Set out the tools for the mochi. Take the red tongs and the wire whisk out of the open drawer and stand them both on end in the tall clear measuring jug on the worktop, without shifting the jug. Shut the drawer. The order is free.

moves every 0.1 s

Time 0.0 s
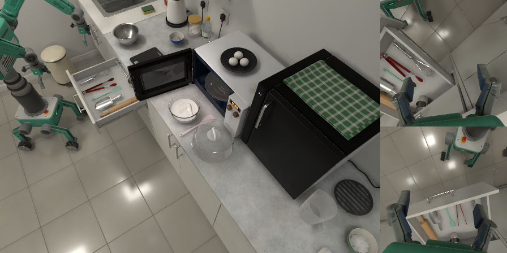C558 R265814541500600500500500600116e218697507 L308821653500600500500500600116e241714654

R499499500 L499498500
B500497503
B500489511
B501477523
B501464535
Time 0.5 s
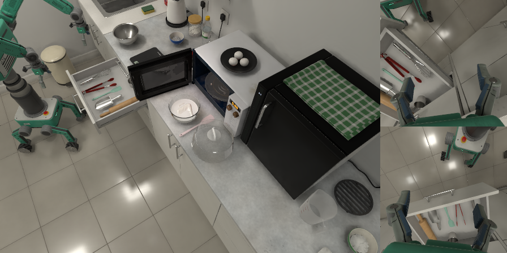C558 R267813541500600499496501600116e220697504 L306821654500600499496501600116e239714652

B502454546
B503445554
B504439561
L500499499 B504434567
B505431571
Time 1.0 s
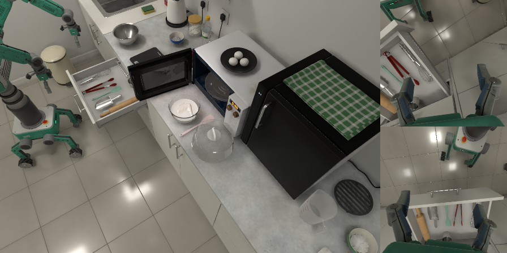C558 R277814529500600500474500597116e237697486 L290821648500600500475500597116e226713634

R499498500 B505431571
B505433568
B504436565
B503441559
B503449552
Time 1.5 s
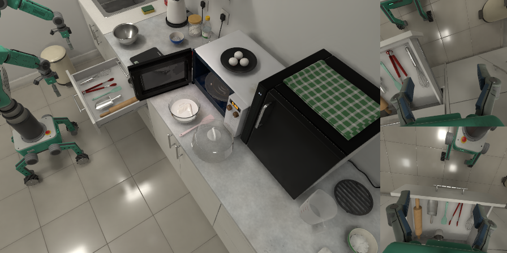C558 R289814522500600500455500589116e261697471 L277821641500600500455500589116e216714613

B502458543
B501469532
B500480519
B500492508
hold
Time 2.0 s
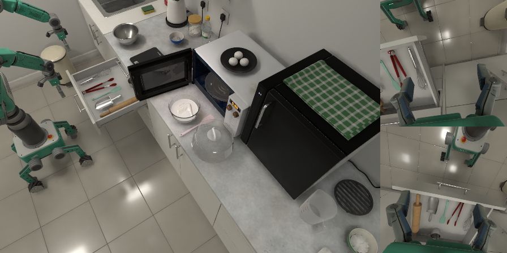C558 R295814519500600500446500584116e272697466 L271821637500600500446500584116e213714603

hold
hold
hold
hold
hold
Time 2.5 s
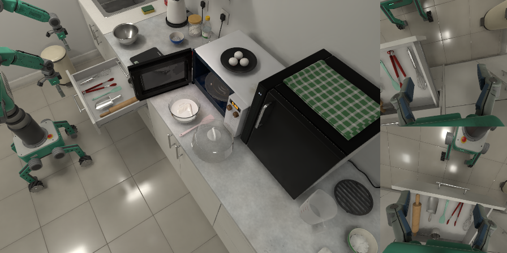C558 R294814520500600500446500584116e273697466 L270821638500600500446500584116e213714603

hold
hold
R499499500500500500460 L499499499500500500460
R500503506500500500460 L495503495501500499460
R502508514500501500460 L491509490502500497460
R504516526500502500500 L485517483503500495500
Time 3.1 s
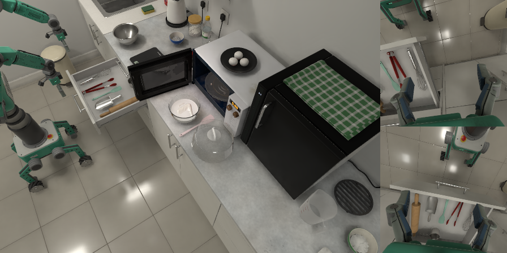C558 R295815523500600500446500584116e274698469 L269823636501600501446500584112e213713602

R506523537 L480522479503500494460
R506528544500503500460 L482520481503500495460
R507529547501503499475 L487514486502500497472
R507529547501503499500 L493506492501500498500
R507529547501503499500
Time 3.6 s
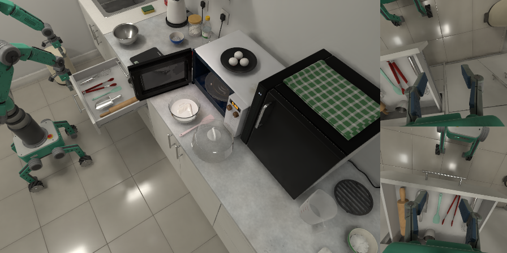C558 R299829545500600499450501587059e279712492 L262832628509599505446500584063e211710599

R507529547501503500500
R508529546501503500500e514542534
R508528545501503499500e521546527
R507526541501503499500e521546522
R505519531e516538516
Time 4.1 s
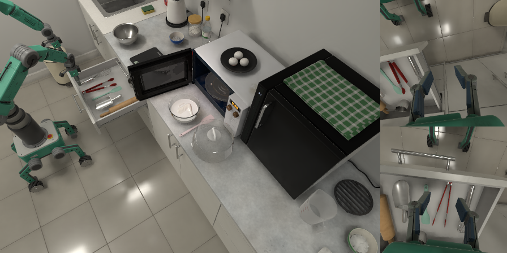C558 R302845569500600499455501589056e286733508 L262832628509599505446501584048e211710599

R504511520e512527509
R502504509e508515504
hold
hold
R500498499
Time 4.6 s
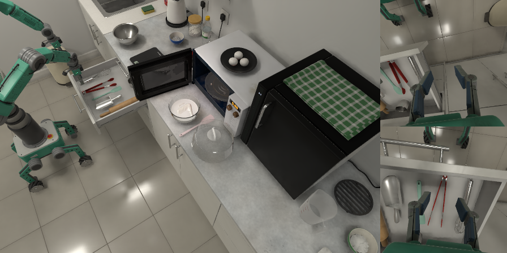C558 R303848574500600500455500590056e289740510 L261832628509599505446501584048e211710599

hold
hold
R500498498 L500497498
R500497497500501500500
L500497498
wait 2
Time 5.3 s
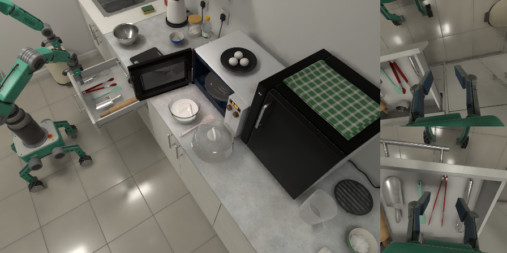C558 R304848574500600500456500590056e289739510 L262831628509599505446501584048e211710598

R503508501
R507518502501499500500
R511531504
R514539506500499500500
R515544507500498500500e514549509
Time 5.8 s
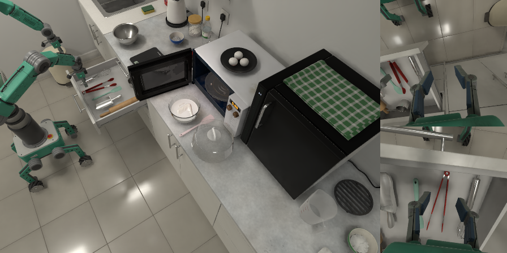C558 R308860576500600500455500589056e292750513 L262831628509599505446501584048e211710598

R515542507e517551503
R512536504
R508529502
R504520501
R502513501501500499460
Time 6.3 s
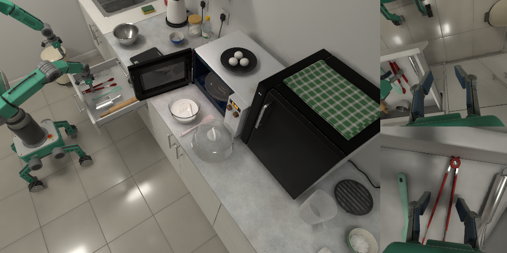C558 R313878579500600500454500589056e296769515 L262831628509599505446501584048e211710598

R501506500501500499460
R500501499500500500460
R499499499
hold
R500499499501500500460
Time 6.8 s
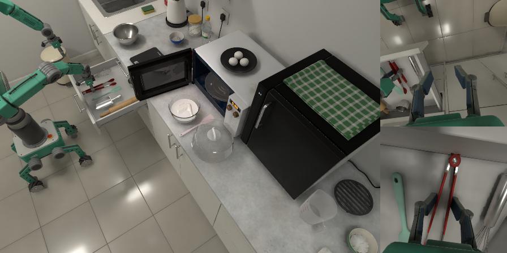C558 R314880579500600500454500589020e296771516 L262831628509599505446501584048e211710598

R500498499
hold
R500496499
R502488500
R504476501
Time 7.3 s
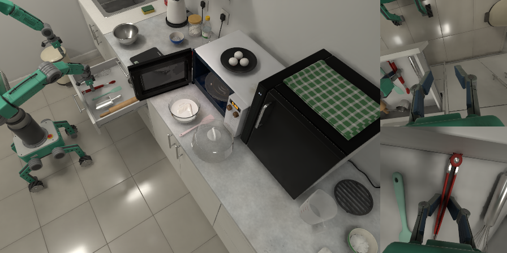C558 R314878579500600500454499589014e296770515 L262832628509599505446501584048e211710598

R506462501500501499500
R507452499500503499500 L501499497
R509450492502509500500 L506501493
R510455484503514500500 L515505488
R509463474503517500500e506462479 L528511479500500501500
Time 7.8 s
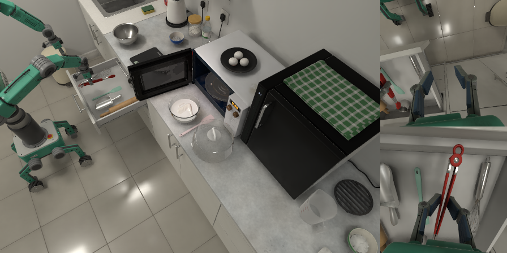C558 R318859578501600502462498592014e297752510 L263832627509599505446501584048e214711597

R507471468503518499500e505463477 L538516472
R505480461503518499500 L544519468500499501500
R503486456503518499500 L545519467
R501489453503518499500 L543521468500500501500
R501489453504518499500 L540525471
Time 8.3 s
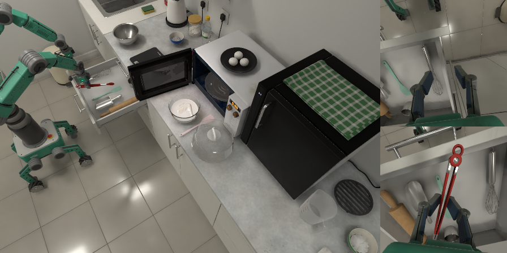C558 R321848557504600508496492600014e297732498 L286843611506600505445499584048e231724587

R501489453503518499500 L535533476e528540496
R502489455503517500500 L528538481499500500500e524542505
R501491463502515500500 L519533487e518536509
R500493473501511500500 L512523493e512526506
R499496486500506499500 L506511497e506515504
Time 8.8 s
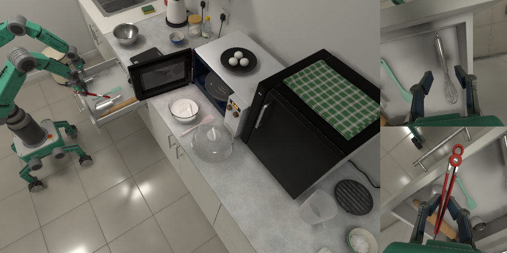C558 R321844537507599512523487596014e293720488 L299860601505600504445499584048e242741586

R499497495
hold
L498498501
hold
hold
R498498501 L498498501
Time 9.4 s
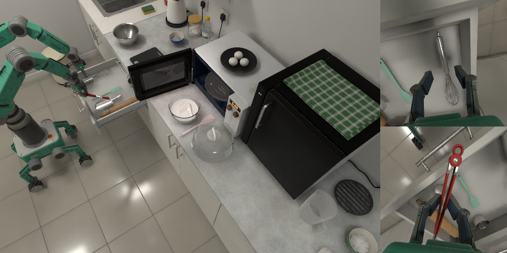C558 R321844536508599512525487596014e293719488 L300861601506600504445500584048e242742586

L498498502
R498498501
hold
hold
hold
L500507500
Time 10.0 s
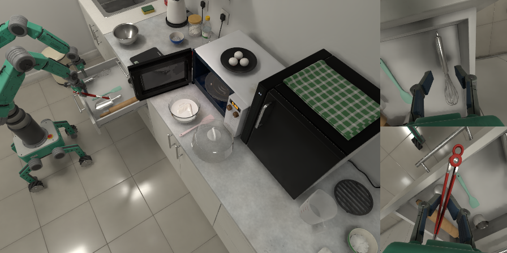C558 R321844536508599512525487596014e292719488 L300861602506600504445500584048e242742587

L501516501
L502527501
L503531502
L502530501
R499498498 L501523501
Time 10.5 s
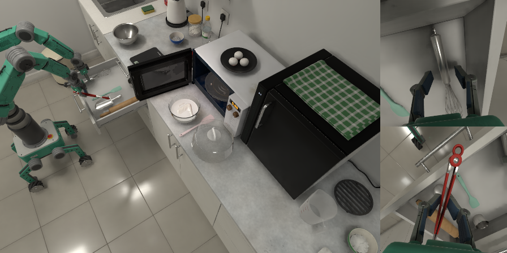C558 R321844536508599512525487596014e292719488 L301875602505600504445500584048e246753588

R498498490501504500500 L500515501
R498499480503510500500 L499509501500500499460
R497500470504515501500 L499504500500500499460
R497500463505518501500 L499501500500500500460
R497500460505519501500 L499499500501500500460
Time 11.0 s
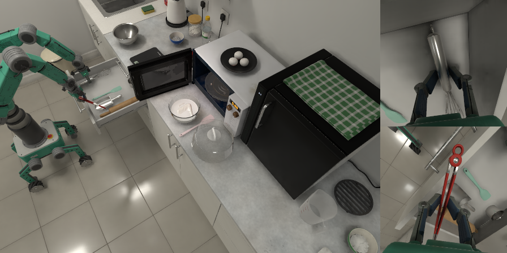C558 R320844523510598516546481587014e292716483 L301879603506600504445500584018e247758589

R496500459505519501500 L499498500500500500472
R496500459505520501500
R496500459505520501500
R497500460505520501500
R497502461504519501500 L499497500
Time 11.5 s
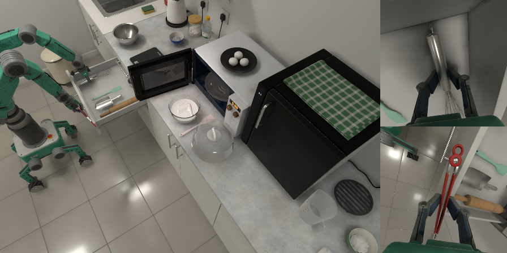C558 R319845502514597522573475563014e294712472 L301879603506600504445500584018e247758589

R498509467504516501500 L500487501
R499518475504513502500 L502474502500500501500
R501534487504508502500 L502458502498500503500
R503547497504503502500e541547504 L501446501496500506500
R504547503503500502500e537549507 L497440499494500508500
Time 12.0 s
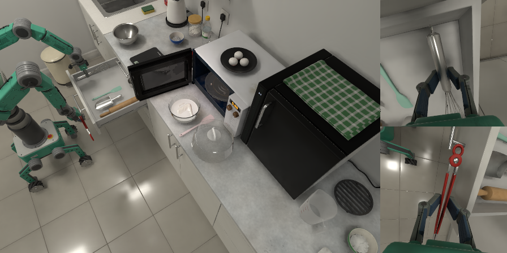C558 R320862493514595526583474549014e308723466 L302862603500600501445500584018e244748589

R503536504503500501500e527540503 L493440496494500509500
R501519502e515524501 L489440493494500508500
R499505501500500500500e505510502 L487442492494500508500
Re501501501 L487452494495500507500
L490465495497500505500
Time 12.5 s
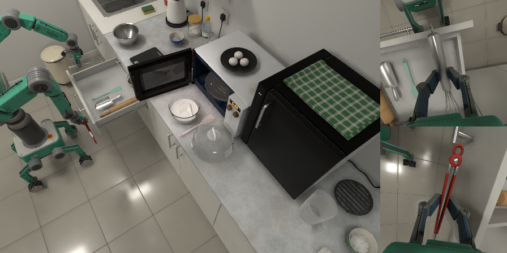C558 R320869494513595528584474549014e315734467 L297835600487599492445500584018e236733590

L495481497498500503500
L498492499
hold
R499498500
R500498500500500499500 L498497500
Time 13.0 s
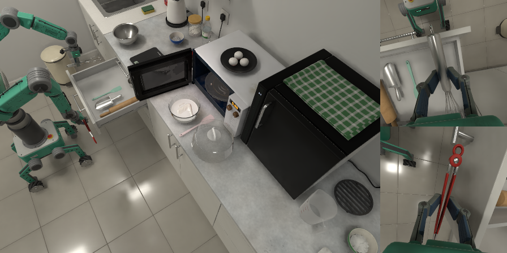C558 R321870494513595528584474549014e315734467 L297832600485598491445500584018e235731590

R504498503501500498500 L497490499498498500500
R509498507502501496500 L497481497496496500500
R519497513504502494500 L495466496492492500500
R527497519505502492500e502507505 L493454494489489500500
R538497526506502491500e503510506 L493444493487488499500
